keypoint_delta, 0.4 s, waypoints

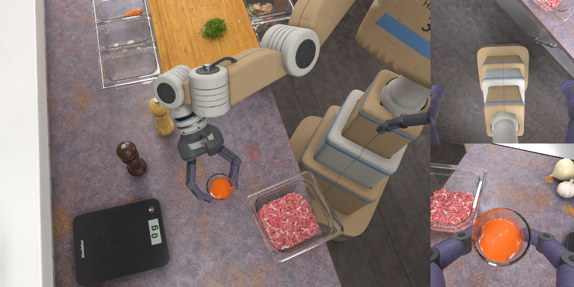R 8 685 194, 35 67 -65, -88 0 -47, 43, tips 0 -31 146, 0 28 146. L 384 575 245, 0 100 0, -85 0 53, 126, tips 0 75 146, 0 -74 147. Camera 1763, 0 92 40, 100 0 0

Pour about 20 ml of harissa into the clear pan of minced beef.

R482579511484502490508502506t500517496i500475492 L500500500
